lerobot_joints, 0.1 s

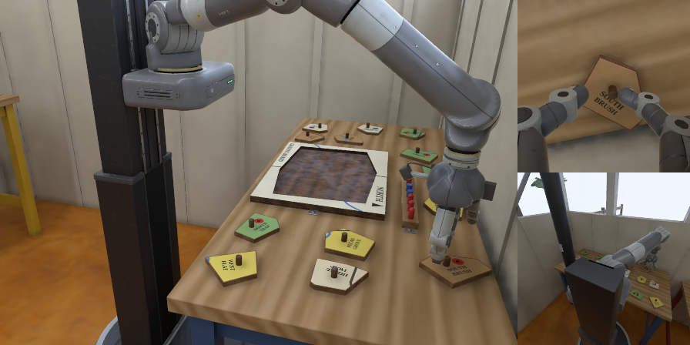R joints 31 69 27 64 -48 62 -90, 724 -205 61, 0 0 -100, 31 95 0, 33, tips 0 -30 176, 30 125 157, 0 27 178, -30 125 157. Torso joints 916. Base. Camera 578 -990 517, -27 88 -39, 96 29 1
{"j1.pos": 31.3, "j2.pos": 69.2, "j3.pos": 26.6, "j4.pos": 64.2, "j5.pos": -48.1, "j6.pos": 62.4, "j7.pos": -89.9, "grip.pos": 22, "thumb_x.pos": 0.0, "thumb_y.pos": -29.6, "thumb_z.pos": 175.7, "index_x.pos": 30.3, "index_y.pos": 124.9, "index_z.pos": 156.8, "middle_x.pos": 0.0, "middle_y.pos": 26.7, "middle_z.pos": 178.0, "ring_x.pos": -30.3, "ring_y.pos": 124.7, "ring_z.pos": 156.6, "t1.pos": 916.1, "forward.pos": 0.0, "left.pos": 0.0, "turn_left.pos": 0.0}

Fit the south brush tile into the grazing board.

{"j1.pos": 30.2, "j2.pos": 70.8, "j3.pos": 27.1, "j4.pos": 61.8, "j5.pos": -49.4, "j6.pos": 63.0, "j7.pos": -95.7, "grip.pos": 22, "thumb_x.pos": 0.0, "thumb_y.pos": -29.8, "thumb_z.pos": 175.8, "index_x.pos": 30.3, "index_y.pos": 124.2, "index_z.pos": 157.5, "middle_x.pos": 0.0, "middle_y.pos": 26.5, "middle_z.pos": 178.0, "ring_x.pos": -30.3, "ring_y.pos": 124.8, "ring_z.pos": 156.5, "t1.pos": 916.2, "forward.pos": 0.0, "left.pos": 0.0, "turn_left.pos": 0.0}
